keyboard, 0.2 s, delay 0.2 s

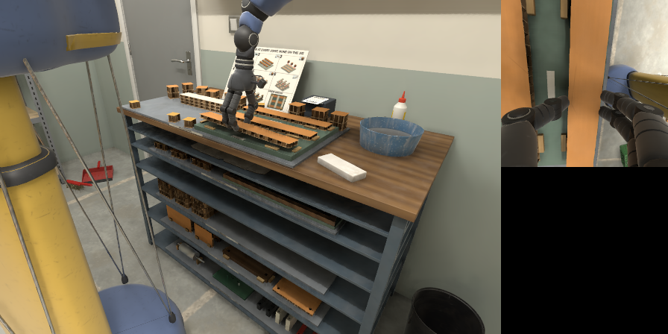R -34 314 936, -8 100 -6, -63 -10 -77, 50, tips 0 -37 176, 15 36 178, -15 36 178. Base. Camera 1267, 0 46 89, 100 -1 0

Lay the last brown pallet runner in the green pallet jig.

> d2 f1 s2 x15
